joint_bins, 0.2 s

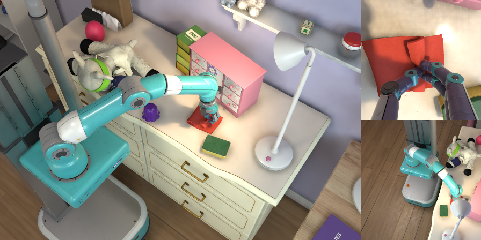R joints -59 59 55 -17 68 36, 340 476 830, 5 12 -99, 100 6 6, 0, tips 0 -3 122, 10 6 122, -10 6 122. Torso joints 500. Camera 758 -256 2062, -34 44 -83, 80 60 -1

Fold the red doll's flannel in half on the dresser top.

128 128 129 129 126 128 0 128 111 141 128 143 136 128 142 136 128
